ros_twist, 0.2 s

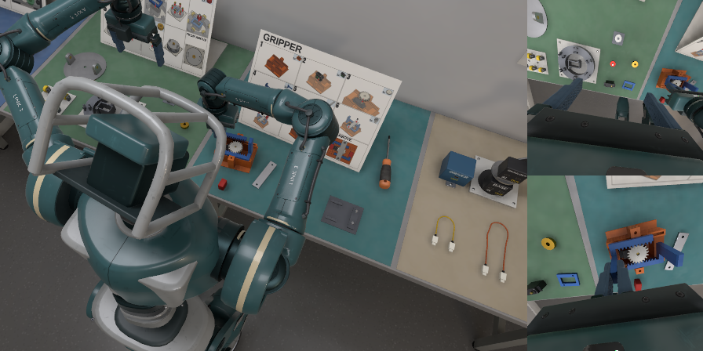R 417 67 94, -1 -3 -100, 14 -99 3, 9. L 444 302 282, -1 0 -100, 1 -100 0, 110. Base. Camera -153 -279 1040, 46 16 -87, 40 -92 4

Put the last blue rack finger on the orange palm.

right_twist: {linear: {x: -0.001, y: 0.002, z: -0.022}, angular: {x: 0.00, y: 0.00, z: 0.00}}
right_gripper: {position: 0.000}
left_twist: {linear: {x: 0.000, y: 0.000, z: 0.000}, angular: {x: 0.00, y: 0.00, z: 0.00}}
left_gripper: {position: 0.110}
cmd_vel: {linear: {x: 0.000, y: 0.000}, angular: {z: 0.00}}
